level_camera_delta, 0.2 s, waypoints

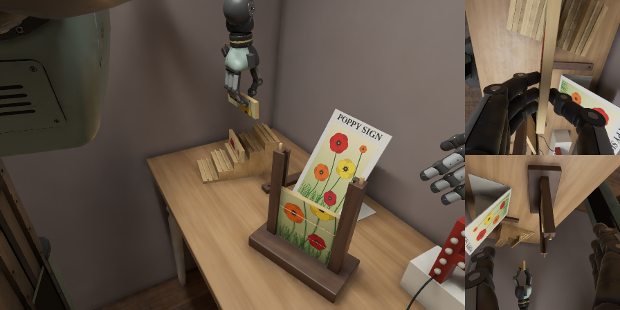R 351 269 414, -50 79 35, -58 0 -82, 126, tips 0 -75 145, 23 74 147, 0 74 147, -23 74 147. L 37 315 822, 9 99 4, 88 -10 47, 7, tips 0 14 145, 23 -10 148, 0 -11 146, -23 -11 147. Base. Camera 1399, 0 53 85, 100 0 0

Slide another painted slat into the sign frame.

R500500500 L526480471500504499493t500486494i500508497m500506498r500507497 B500500500
